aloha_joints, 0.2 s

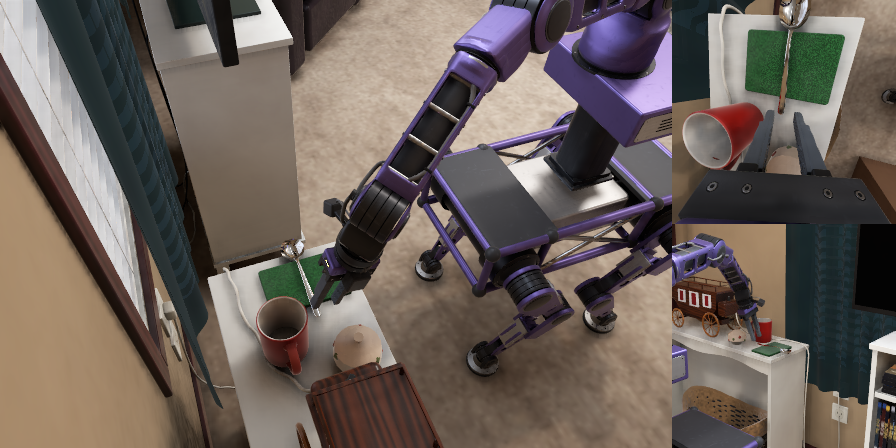R joints -18 76 14 47 -35 50 -51, 703 234 50, 27 -14 -95, -96 -6 -27, 28. Torso joints 55. Camera 858 697 825, -22 -60 -76, -94 34 0
[-0.315, 1.322, 0.237, 0.822, -0.606, 0.874, -0.892, 0.35, 0.055]

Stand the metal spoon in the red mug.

[-0.316, 1.320, 0.236, 0.827, -0.607, 0.872, -0.889, 0.29, 0.055]
